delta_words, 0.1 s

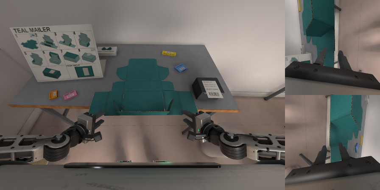R 213 485 199, -29 64 71, -25 -77 59, 38. L -202 488 195, 28 64 71, -23 77 -60, 38. Base. Head 0 56. Camera 520, 0 83 56, 100 0 0

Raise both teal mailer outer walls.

R left 2 down 8 near 4 tipaway 8 tipleft 3 open 4 L right 1 down 8 near 5 tipaway 8 tipright 4 open 4 B500500500
